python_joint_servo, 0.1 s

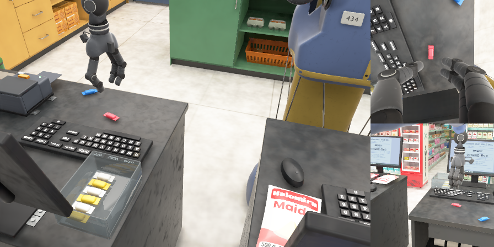R joints 12 104 -17 99 -83 13 -67, 508 -812 149, 0 1 -100, -95 30 0, 42, tips 0 -33 177, 15 31 178, -15 31 178. Torso joints 618. Camera 1312 -305 676, -77 -22 -60, -29 96 2
arm.servo_j([0.210, 1.812, -0.297, 1.723, -1.455, 0.220, -1.161])
arm.gripper.move(0.042)
arm.move_thumb(0.000, -0.033, 0.177)
arm.move_index(0.015, 0.031, 0.178)
arm.move_middle(-0.015, 0.031, 0.178)
torso.move(0.618)

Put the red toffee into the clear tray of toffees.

arm.servo_j([0.210, 1.814, -0.295, 1.722, -1.456, 0.223, -1.163])
torso.move(0.612)
